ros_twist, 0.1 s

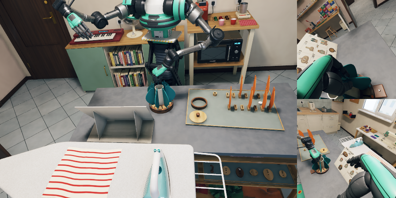R 533 -213 1339, -34 26 -90, 59 81 1, 96, tips 15 -12 123, 21 106 124, 4 106 125, -13 107 122, -28 104 102. L 396 148 958, -2 -7 -100, -59 80 -4, 3, tips 15 -34 125, 16 -60 126, 6 -44 73, -10 -41 65, -22 -40 59. Base. Camera 1414 710 1764, -65 -42 -63, -45 88 -13

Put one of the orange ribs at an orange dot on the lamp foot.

right_twist: {linear: {x: 0.000, y: 0.000, z: 0.000}, angular: {x: 0.00, y: 0.00, z: 0.00}}
right_gripper: {position: 0.096}
right_thumb: {thumb_x: 0.000, thumb_y: 0.000, thumb_z: 0.000}
right_index: {index_x: 0.000, index_y: 0.000, index_z: 0.000}
right_middle: {middle_x: 0.000, middle_y: 0.000, middle_z: 0.000}
right_ring: {ring_x: 0.000, ring_y: 0.000, ring_z: 0.000}
right_little: {little_x: 0.000, little_y: 0.000, little_z: 0.000}
left_twist: {linear: {x: -0.001, y: -0.001, z: 0.161}, angular: {x: 0.00, y: 0.00, z: 0.00}}
left_gripper: {position: 0.003}
left_thumb: {thumb_x: 0.000, thumb_y: 0.000, thumb_z: 0.000}
left_index: {index_x: 0.000, index_y: 0.000, index_z: 0.000}
left_middle: {middle_x: 0.000, middle_y: 0.010, middle_z: 0.002}
left_ring: {ring_x: 0.000, ring_y: 0.007, ring_z: 0.012}
left_little: {little_x: 0.000, little_y: 0.000, little_z: 0.000}
cmd_vel: {linear: {x: 0.000, y: 0.000}, angular: {z: 0.00}}
